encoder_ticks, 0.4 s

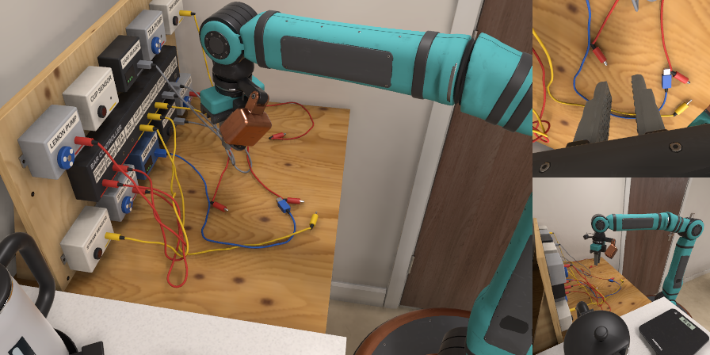R joints 40 -6 100 -2 82 -154, 480 -360 169, 3 -7 -100, -91 -41 0, 22. Camera 555 428 738, -13 -75 -65, -98 18 -1
2502,1983,3182,2026,2984,294,22

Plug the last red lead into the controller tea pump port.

2463,1989,3288,2024,2829,145,21
